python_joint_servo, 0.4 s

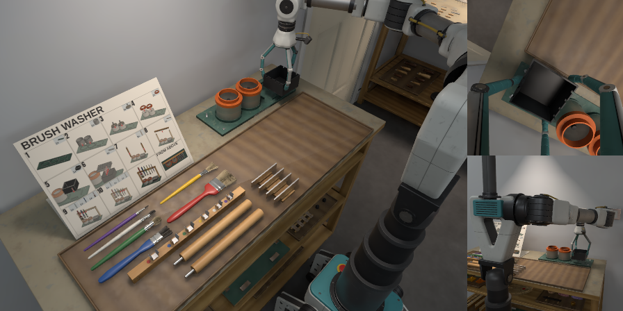R joints 81 40 -82 64 -98 89 114, 650 -254 96, -1 0 -100, 0 100 0, 109, tips 0 -59 200, 54 32 200, -53 31 200. Torso joints 384. Base. Camera -28 704 851, 48 -50 -72, -71 -71 2
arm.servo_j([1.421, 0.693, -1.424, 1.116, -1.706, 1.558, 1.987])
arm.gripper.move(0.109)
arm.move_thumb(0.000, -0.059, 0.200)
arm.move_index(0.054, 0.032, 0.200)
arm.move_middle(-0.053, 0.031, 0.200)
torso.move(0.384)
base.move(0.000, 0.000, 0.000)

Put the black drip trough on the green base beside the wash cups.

arm.servo_j([1.417, 0.542, -1.425, 0.840, -1.728, 1.514, 1.864])
arm.gripper.move(0.094)
arm.move_thumb(0.000, -0.044, 0.200)
arm.move_index(0.024, 0.018, 0.198)
arm.move_middle(-0.024, 0.018, 0.198)
